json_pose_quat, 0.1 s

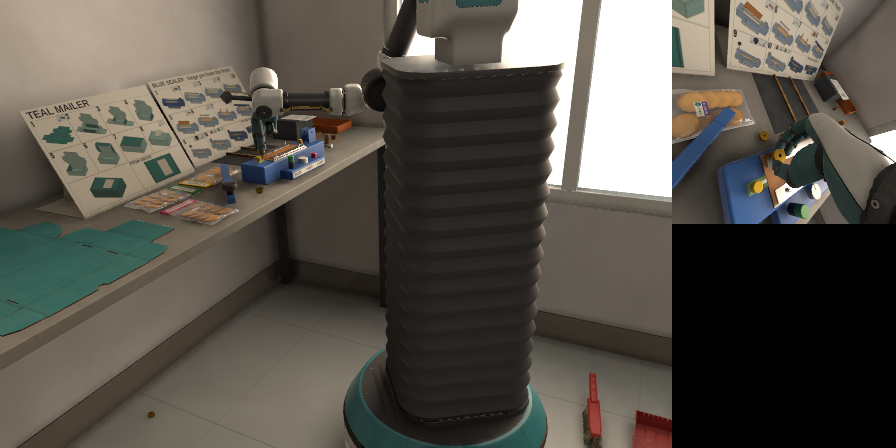R 453 -382 867, 0 1 -100, 11 -99 -1, 14, tips 16 32 124, 24 62 125, 6 61 124, -10 42 56, -22 42 51. Base. Camera 395 1231 1277, -9 -92 -38, -99 11 -5
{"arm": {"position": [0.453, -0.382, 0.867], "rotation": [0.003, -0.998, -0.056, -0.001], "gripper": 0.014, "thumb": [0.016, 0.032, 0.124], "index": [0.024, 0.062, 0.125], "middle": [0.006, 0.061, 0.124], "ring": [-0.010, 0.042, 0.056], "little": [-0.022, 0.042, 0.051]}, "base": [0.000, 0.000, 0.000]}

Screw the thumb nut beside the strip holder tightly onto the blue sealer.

{"arm": {"position": [0.453, -0.383, 0.867], "rotation": [-0.001, -0.981, 0.192, 0.003], "gripper": 0.010, "thumb": [0.016, 0.031, 0.124], "index": [0.024, 0.063, 0.125], "middle": [0.006, 0.062, 0.124], "ring": [-0.009, 0.042, 0.056], "little": [-0.021, 0.041, 0.051]}}
